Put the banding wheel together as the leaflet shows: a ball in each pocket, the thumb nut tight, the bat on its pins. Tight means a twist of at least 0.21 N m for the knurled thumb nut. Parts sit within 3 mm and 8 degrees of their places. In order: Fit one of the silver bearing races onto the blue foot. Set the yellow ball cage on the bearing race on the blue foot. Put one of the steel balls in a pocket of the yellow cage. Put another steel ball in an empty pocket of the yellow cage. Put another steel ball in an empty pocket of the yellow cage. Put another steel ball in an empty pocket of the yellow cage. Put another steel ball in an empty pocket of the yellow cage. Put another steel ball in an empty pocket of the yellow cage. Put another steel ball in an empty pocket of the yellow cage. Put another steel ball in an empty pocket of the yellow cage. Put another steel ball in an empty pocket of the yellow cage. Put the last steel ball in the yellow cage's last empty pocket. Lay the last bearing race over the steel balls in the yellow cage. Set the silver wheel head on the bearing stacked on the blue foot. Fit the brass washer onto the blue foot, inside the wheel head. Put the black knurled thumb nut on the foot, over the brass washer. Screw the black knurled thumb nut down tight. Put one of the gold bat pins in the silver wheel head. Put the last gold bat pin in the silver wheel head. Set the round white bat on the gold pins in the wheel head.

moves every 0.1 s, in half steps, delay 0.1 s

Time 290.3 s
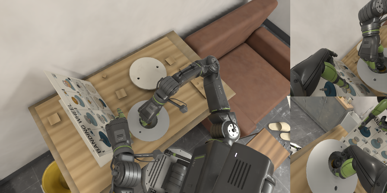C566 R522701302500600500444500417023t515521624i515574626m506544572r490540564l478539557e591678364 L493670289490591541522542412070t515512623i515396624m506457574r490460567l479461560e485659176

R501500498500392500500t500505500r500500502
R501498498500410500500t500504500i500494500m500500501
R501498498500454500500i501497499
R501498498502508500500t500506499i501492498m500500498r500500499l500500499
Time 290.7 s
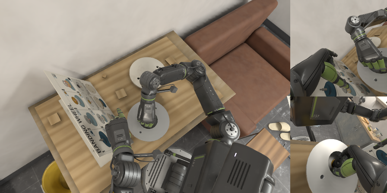C566 R522701302500600499502499400016t516525625i515569626m506543574r490540566l479539559e577681360 L492670288490591541522542412070t515512623i515396624m506457574r490460567l479461560e485659176

R504498499502560500500t500511497i502488497m500500497r500500497l501500497e550486516
R504498499500596502500t500513497i501488497m500500497
R502498500500608502500t502513497i502487497m500500497r500500497l501501497
R502496500498608500500m500500497r500500497
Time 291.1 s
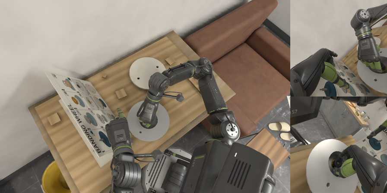C566 R522701302501600501437501423014t514527624i515568625m507544570r490540562l479540556e590678364 L493670288490591541522542412070t515512623i515396624m506457574r490460567l479461560e485658176

R500496500498604500500m500500497l500500498e544468503
R500496500499600502500m500500497r500500497l500500498
R501496498500600502500
R501496498500600502500t503512497m500500497r500501497l500501498
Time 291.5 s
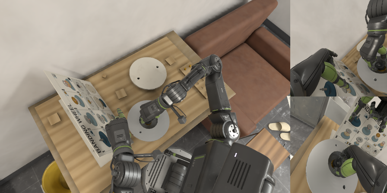C566 R522701302501600500402501479014t514527624i516568626m507544567r490540560l479540554e595671363 L493670288490591541522542412070t515512623i515396624m506457574r490460567l479461560e485659176

R501496498500602502500
R501496498498606500500m500500497r500501498l500501498e430432460
R501498496498608500500
R501498496500602500500t502509498i501489498m500501499r500501499e428420436
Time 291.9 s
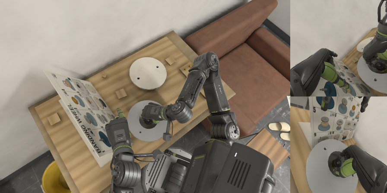C566 R522702302500600499417501555014t515527624i516568626m507544564r490541557l478541551e581658355 L493670289490591541522542412070t515512623i515396624m506457574r490460567l479461560e485658176

R501496498502564500500t501504499i500496499m500500501
R501496498502516500500t500499500i500501500r500500501l500500501
R502498500500460500500t500497500i500503500r500499501e533516523
R502498500500416498500t501496500i501504500
